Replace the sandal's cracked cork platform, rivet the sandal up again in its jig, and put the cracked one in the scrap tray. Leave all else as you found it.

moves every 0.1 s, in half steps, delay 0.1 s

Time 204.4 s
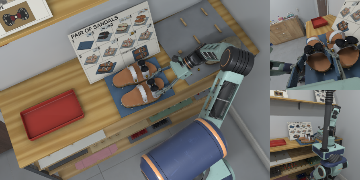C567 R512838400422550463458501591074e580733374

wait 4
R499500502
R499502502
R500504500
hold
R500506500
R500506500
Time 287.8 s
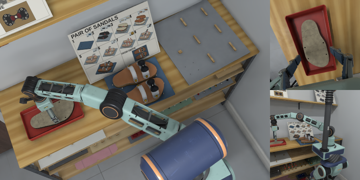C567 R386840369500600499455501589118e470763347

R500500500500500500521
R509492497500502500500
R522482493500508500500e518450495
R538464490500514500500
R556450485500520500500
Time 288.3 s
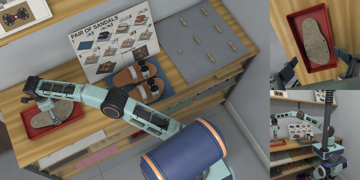C567 R389837368500600499459501591138e472758346

R571448485500524500500
R577452487500526500500
R583464489499526497500
R588472492499528497500
R588476492498530499500
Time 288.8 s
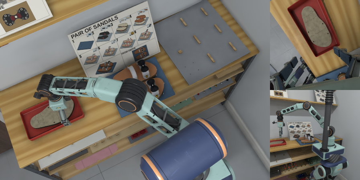C567 R409825364500600500481500598138e489732343

R587476494498530499500
R585478493499528497500
R586478491499530497500
R586476488499530497500
R586476488499528497500
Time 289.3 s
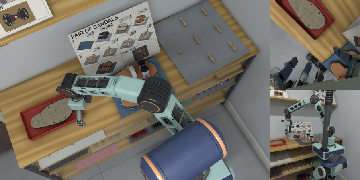C567 R433819362499600500510500599138e508715336

R587478489498528499500
R592480497498530499500
R592486507499530497500
R586494515499530497500
R587498518499530497500
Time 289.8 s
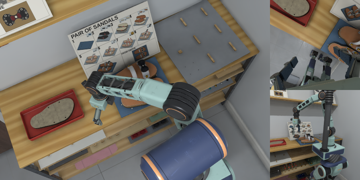C567 R458814361499600500537501593138e527706327

R589496519499532497500
R590494518499532497500
R591496516498530499500
R590498513498530499500
R589498512499532497500
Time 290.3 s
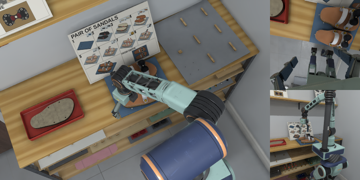C567 R482813365499600499563502577138e542703318

R586498513501532498500
R585498514501530498500
R577498511499526497500
R559498509499520497500
R535498505499512497500
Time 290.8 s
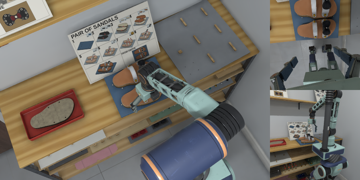C567 R505812368499600499582502557138e554703309

R516500501
hold
R500500500501500498500
hold
hold
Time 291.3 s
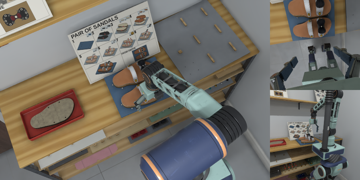C567 R508812369500600500584501554138e555703307

hold
hold
hold
hold
hold
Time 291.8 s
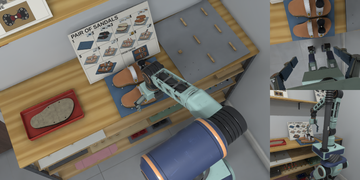C567 R508812369500600500584500554138e555703307

hold
hold
hold
hold
hold
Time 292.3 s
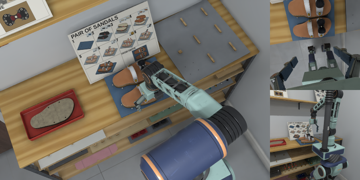C567 R508812369500600500584500554138e555703307

done
